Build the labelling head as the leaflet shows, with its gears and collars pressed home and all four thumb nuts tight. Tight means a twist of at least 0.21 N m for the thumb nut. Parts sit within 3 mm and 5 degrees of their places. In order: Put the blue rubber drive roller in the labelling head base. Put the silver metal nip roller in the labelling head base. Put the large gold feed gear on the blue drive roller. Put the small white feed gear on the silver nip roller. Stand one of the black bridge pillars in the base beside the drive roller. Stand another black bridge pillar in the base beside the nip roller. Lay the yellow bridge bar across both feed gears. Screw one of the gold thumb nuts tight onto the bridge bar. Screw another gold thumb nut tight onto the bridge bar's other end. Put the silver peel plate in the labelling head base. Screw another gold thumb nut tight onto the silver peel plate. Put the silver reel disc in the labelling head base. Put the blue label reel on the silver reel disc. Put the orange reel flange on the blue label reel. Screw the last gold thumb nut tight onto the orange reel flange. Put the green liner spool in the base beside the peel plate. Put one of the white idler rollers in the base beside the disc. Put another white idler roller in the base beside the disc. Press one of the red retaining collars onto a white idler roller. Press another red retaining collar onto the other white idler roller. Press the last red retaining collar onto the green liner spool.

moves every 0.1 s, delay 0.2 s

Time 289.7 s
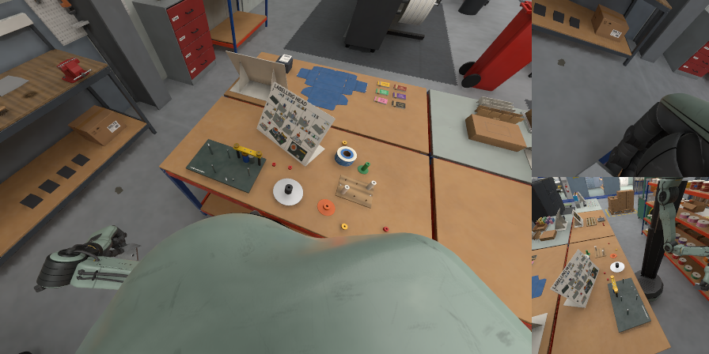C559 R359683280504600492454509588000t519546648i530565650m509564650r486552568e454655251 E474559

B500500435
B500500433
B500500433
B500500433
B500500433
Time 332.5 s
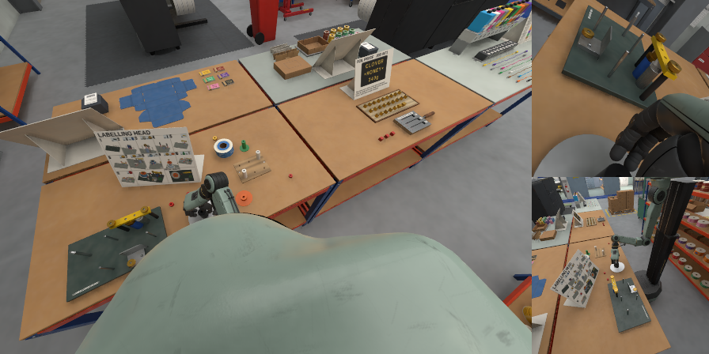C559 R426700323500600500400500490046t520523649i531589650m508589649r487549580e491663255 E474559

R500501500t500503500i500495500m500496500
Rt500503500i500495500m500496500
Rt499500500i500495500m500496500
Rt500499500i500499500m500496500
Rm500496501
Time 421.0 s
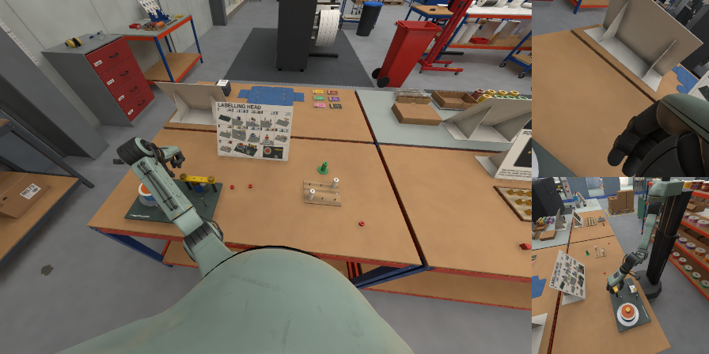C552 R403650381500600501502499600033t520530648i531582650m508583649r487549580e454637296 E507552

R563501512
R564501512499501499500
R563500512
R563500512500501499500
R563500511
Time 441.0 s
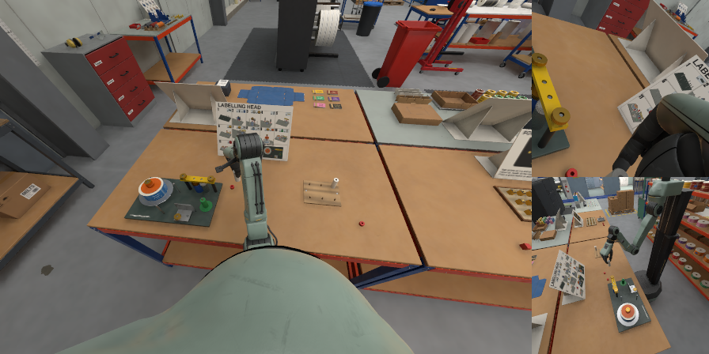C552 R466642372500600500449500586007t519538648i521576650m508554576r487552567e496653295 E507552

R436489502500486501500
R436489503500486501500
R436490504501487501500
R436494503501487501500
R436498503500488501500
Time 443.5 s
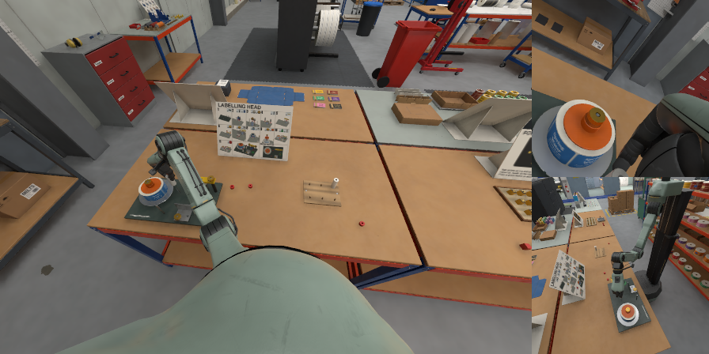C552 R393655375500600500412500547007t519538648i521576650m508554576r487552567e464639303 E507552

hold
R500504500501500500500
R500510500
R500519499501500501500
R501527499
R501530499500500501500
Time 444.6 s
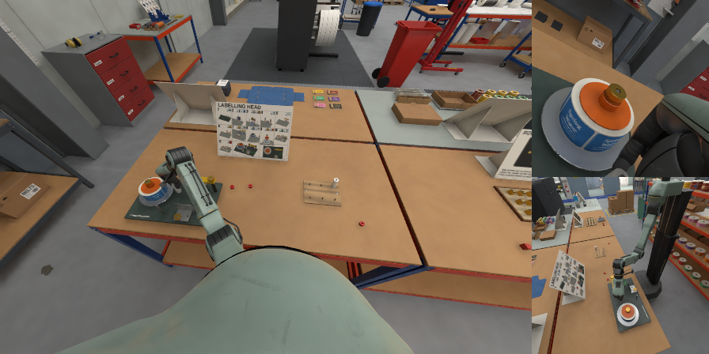C552 R393671375497600502412497547007t519538649i521575650m508554576r487552567e468645297 E507552

R500501500
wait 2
Rt501507498i501493498
R500500500t500501500i500500501
R500499500t500499500i500501500
R500498500
R500493500t500499500i500500499
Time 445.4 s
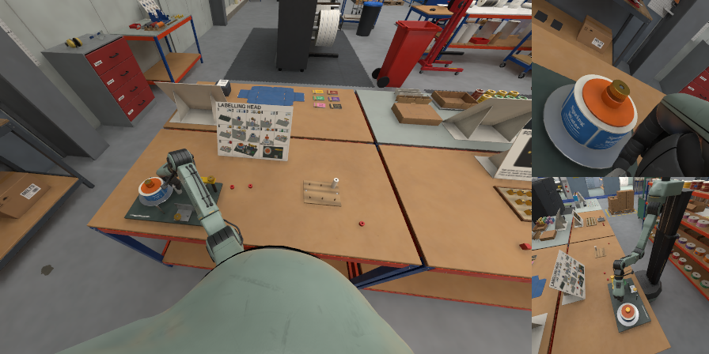C552 R393672375497600502412497547008t519537649i521576650m508554576r487552567e468645297 E507552

R500488500t500499500i500501500
R500486500t500496500i499504500
R500487500t500496500
R500492500t500496500m500499505r500498504
Rm500498508r500497507
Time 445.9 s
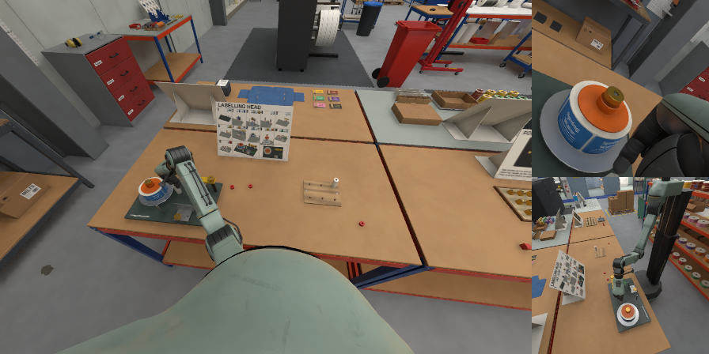C552 R393668375497600502412497547012t519535649i521579650m508554576r487552567e468644298 E507552

Rm500498509r500498509
Rm500500507r500499507
R501498500t500499500m500501505r500500505
R502492499i500501500m500500503
R505486497m500500503
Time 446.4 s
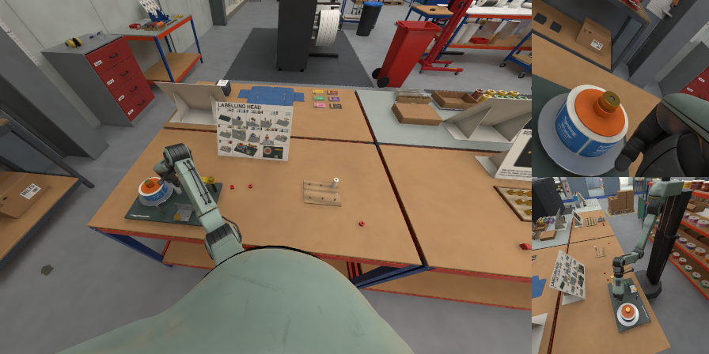C552 R393666375497600502412497547016t519531649i520582650m508551585r487549577e467643298 E507552

R515482489r500500501
R527481480
R540488470i500499500
R550496464
R553500461499501499500
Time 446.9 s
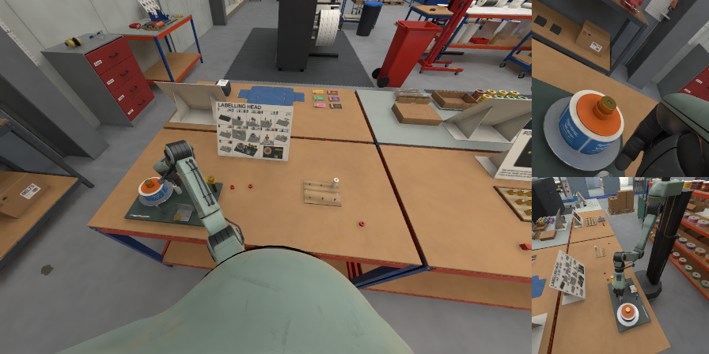C552 R400658370497600503412496547018t519530649i520583650m508552589r487549579e470646296 E507552

R554501461498503499500
R556502465498504499500
R559502471498505499500
R562501484498506499500
R564501498498507498500
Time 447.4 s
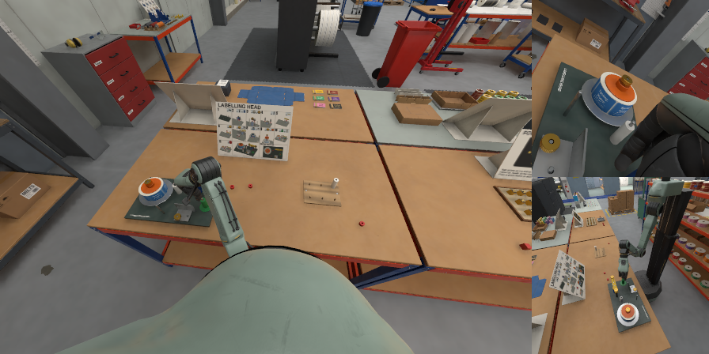C552 R429657350496600503414495551017t519530649i520582650m508552590r487549580e487659279 E507552

R565502509498507498500
R564502515499507498500
R564501518499508498500
R564501518499509498500
R564501518499509499500
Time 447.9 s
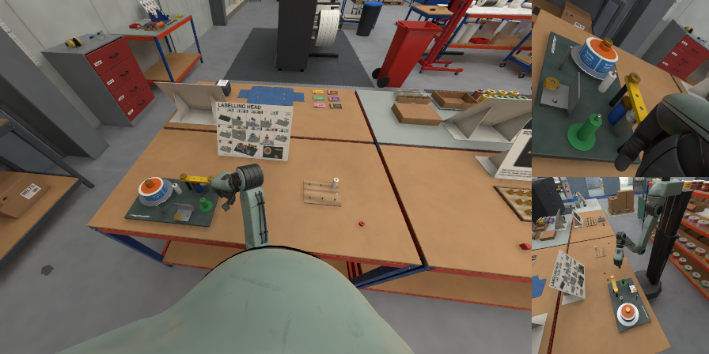C552 R464657349497600502422496562017t519530649i520582650m508552590r487549580e499662272 E507552

R564501518499508499500
R565500518500508498500
R565501518500508498500
R564501518499508498500
R564501517499508499500
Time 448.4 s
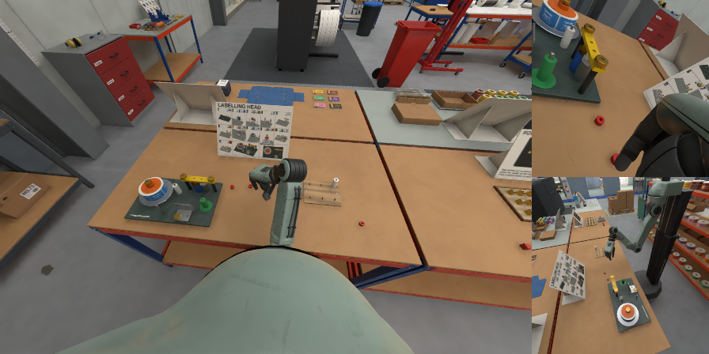C552 R499658358498600502432498574017t519530649i520582650m508552590r487549580e510660278 E507552

R564500518500507499500
R565500518500506498500
R565500518500506498500
R564501518500505499500
R564501518500503499500
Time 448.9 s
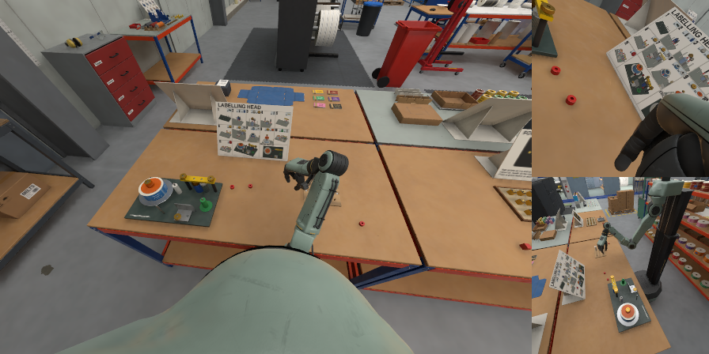C552 R535658368499600500443499582017t519530649i520582650m508552590r487549580e525654286 E507552

R564500519
R563500519501501499500
R561502518
R552509515
R541517512
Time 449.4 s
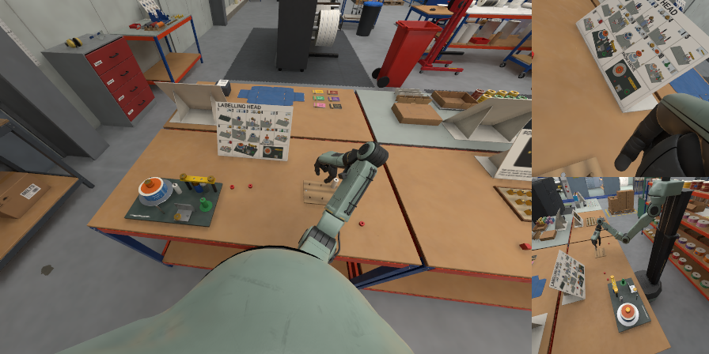C552 R570658378499600500447500585017t519530649i520582650m508552590r487549580e544642296 E507552

R525519507
R511516503
R503510501
R501504500
hold
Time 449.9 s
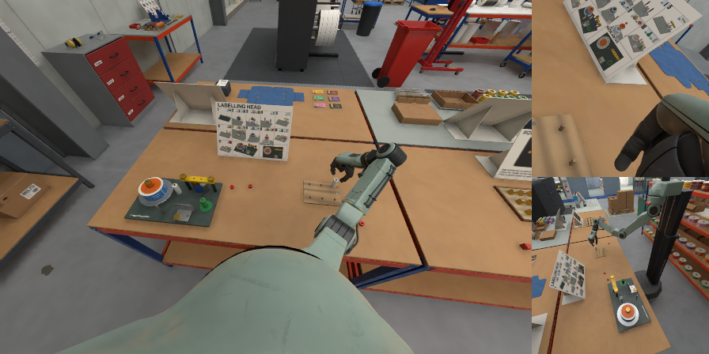C552 R588666383499600500447499585017t519530649i520582650m508552590r487549580e553633299 E507552

R500501500
hold
hold
R500502500
R500506501
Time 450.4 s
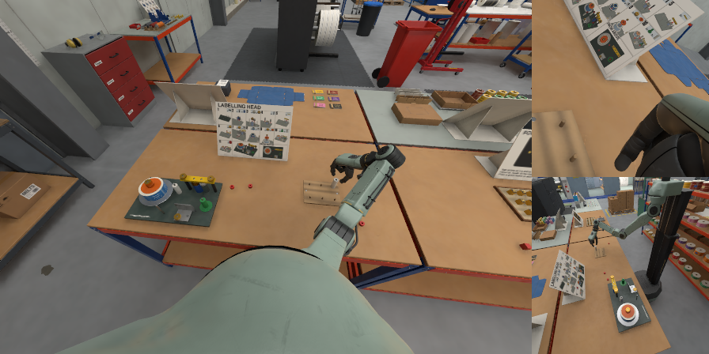C552 R589667383500600501447499585017t519530649i520582650m508552590r487549580e553634299 E507552

R500511501
R500514501
R500512500
R500507500t501502500i500499500
R500504500t500505500i500495500
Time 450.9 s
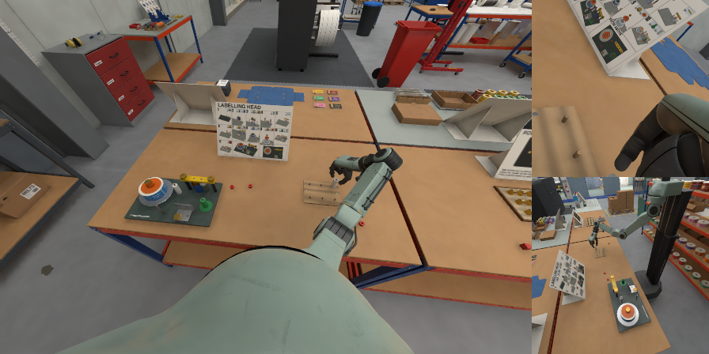C552 R589672383500600500447499585017t519530649i520582650m508552590r487549580e552635299 E507552

R500502500t500505500
Rt500505500i500495500
R500501500t500504500i500495500
Rt500504500i500495500
Rt500502499i500497499
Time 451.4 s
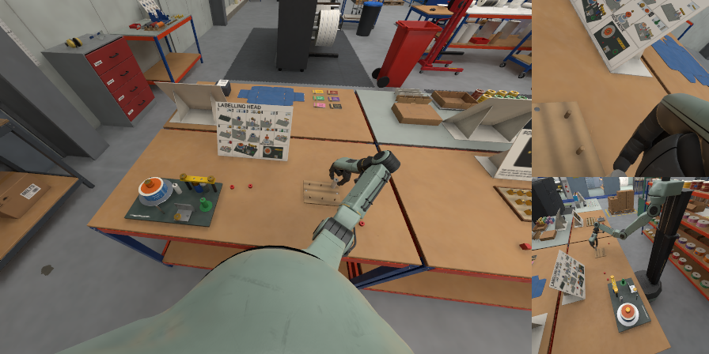C552 R589674383500600501447499585010t519535649i520578650m508552590r487549580e552635298 E507552

Rt501508498i501493498m500500498r500500498
Rt501514496i502487496m500499496r500500496
R500499500t501515496i502486496
R500495500t502516495i503485495m500500496r500500496
R500489500m500500496r500500497
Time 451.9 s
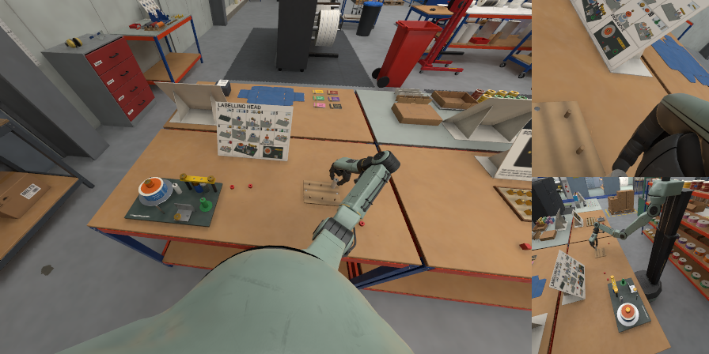C552 R589674383500600501447499585007t519537649i521575650m508552588r487549578e552635298 E507552

R500482500m500500496r500500497
R498478499t502515496m500500496r500501497
R489475498
R476475496i501485496m500500496r500501497
R460479493
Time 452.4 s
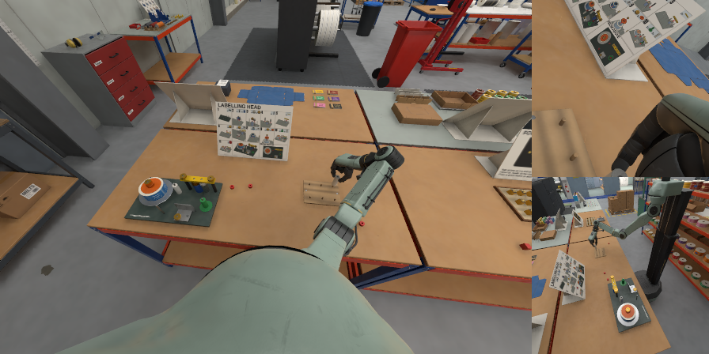C552 R589667383500600501447499585006t519538648i522575650m508552581r487549572e553634299 E507552

R447484490t503515496m500501497r500501497
R440488489
R437491488
R435494488m500502499r500501499
R434495488
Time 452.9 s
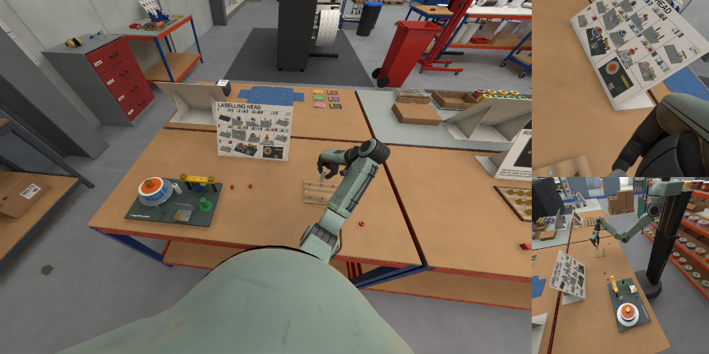C552 R566656379501600501448499585007t519538648i521575650m509553577r487551568e541643296 E507552

R434496488
R434496488
R435496488
R435495488
R435495488
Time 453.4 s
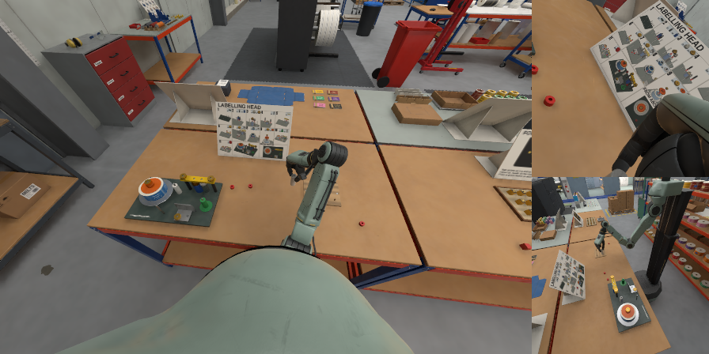C552 R529653373501600501448499585008t519538648i521575650m509554576r487552567e523653290 E507552

R436496488
R436495488
R436495488
R436495488
R436495488
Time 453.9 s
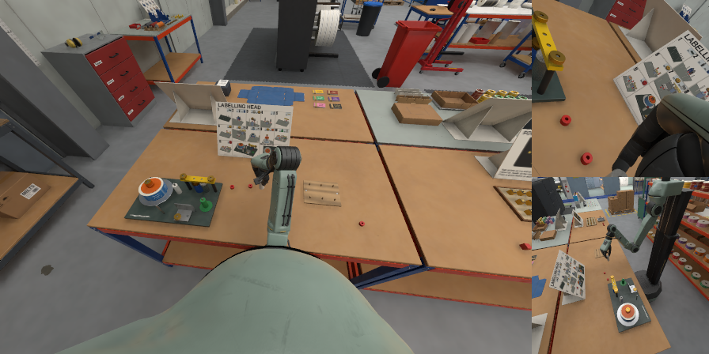C552 R493650366501600501448500585008t519538648i521575650m509554576r487552567e507657286 E507552

R435495488
R436495488
R436495488
R436495488
R436494488
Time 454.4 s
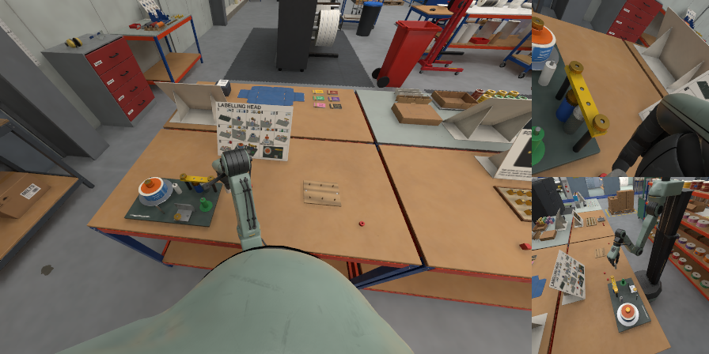C552 R457648360501600500448500585008t519538648i521575650m509554576r487552567e491657285 E507552

R436495488
R436495488
R436496487
R436498488
R437501488
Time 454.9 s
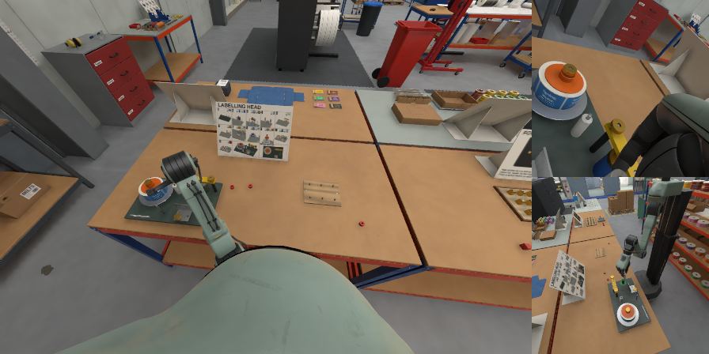C552 R421645353501600500448500585008t519538648i521575650m509554576r487552567e473653285 E507552

R442505489
R451510491
R468513495
R486513498
R497509500
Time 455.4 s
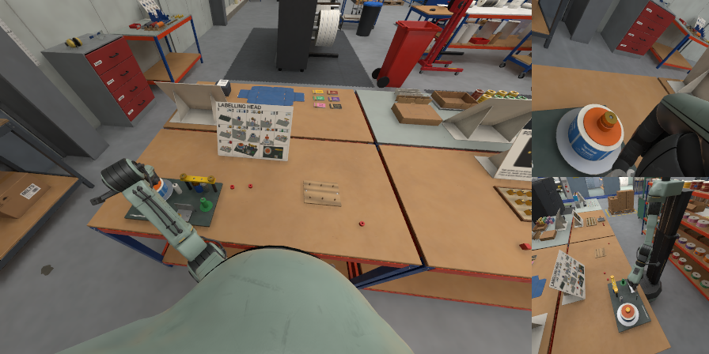C552 R388647347501600500447500585008t519538648i521575650m509554576r487552567e457647283 E507552

R500503500
hold
hold
hold
hold
